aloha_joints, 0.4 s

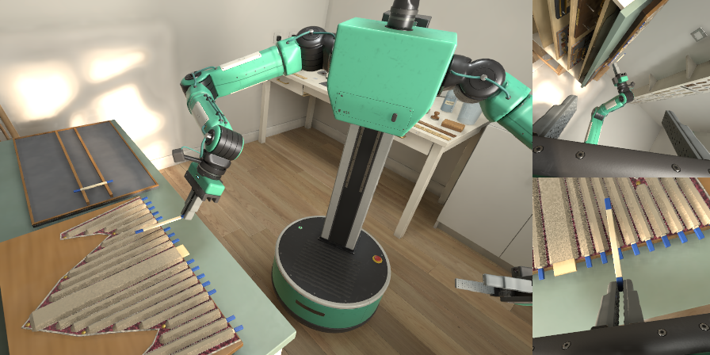R joints 60 47 -70 101 41 -86 79, 670 -312 81, 44 -25 -87, -48 -88 1, 7. L joints 24 65 -40 88 -21 60 -158, 566 336 127, 26 -96 -8, 57 8 82, 110. Torso joints 655. Base. Camera 1128 102 628, -75 -33 -57, -46 89 8
[0.420, 1.138, -0.693, 1.544, -0.362, 1.053, -2.757, 1.00, 1.055, 0.825, -1.214, 1.756, 0.711, -1.496, 1.377, 0.06, 0.655, 0.000, 0.000, 0.000]

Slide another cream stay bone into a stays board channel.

[0.419, 1.138, -0.692, 1.543, -0.362, 1.054, -2.758, 1.00, 1.092, 0.582, -1.254, 1.659, 0.656, -1.606, 1.489, 0.00, 0.655, 0.000, 0.000, 0.000]
